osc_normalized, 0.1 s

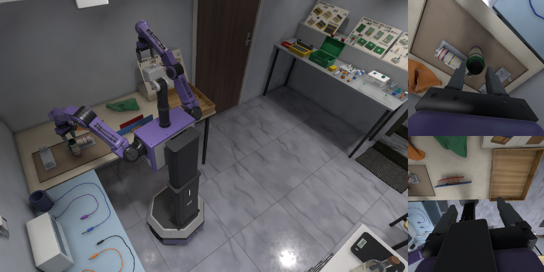R 535 -242 525, 0 0 -100, 0 -100 0, 94. L 535 410 187, 0 0 -100, -29 96 0, 46. Base. Camera -757 579 1372, 44 -51 -73, -71 -70 6

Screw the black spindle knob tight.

[0.000, 0.000, 0.000, 0.000, 0.000, 0.000, -1.00, 0.003, 0.003, 0.002, 0.000, 0.000, 0.327, 0.02, 0.000, 0.000, 0.000]
